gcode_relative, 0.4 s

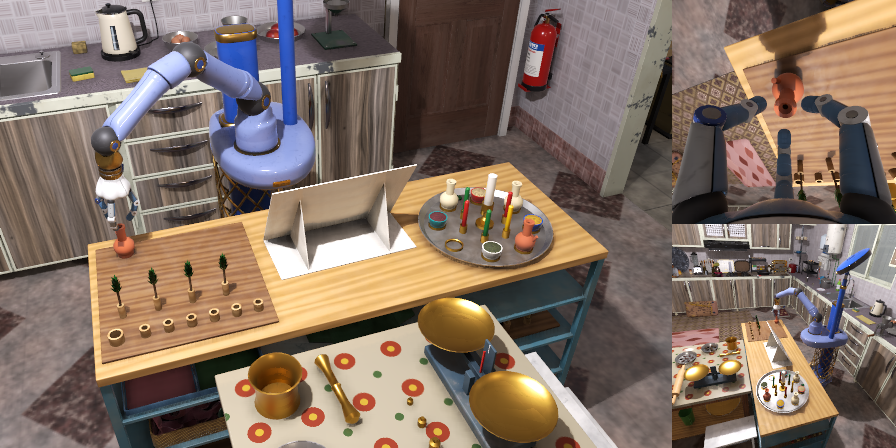R 376 -475 133, -4 -8 -100, 71 70 -8, 46, tips 0 -31 146, 27 16 147, -27 16 147. Base. Camera 1942 -368 1176, -76 26 -59, 33 95 0

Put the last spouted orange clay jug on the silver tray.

G91 G1 X1.8 Y-1.9 Z-25.7 A0.0 B0.0 C0.0 S46.2
